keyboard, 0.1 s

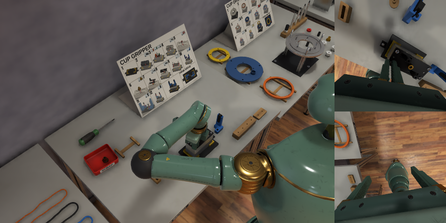R 756 952 880, 0 100 0, 82 0 -57, 110. L 113 1085 735, 0 100 0, 48 0 87, 7. Base. Camera 1184, 0 76 65, 100 0 0

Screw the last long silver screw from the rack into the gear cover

L> e11 x7
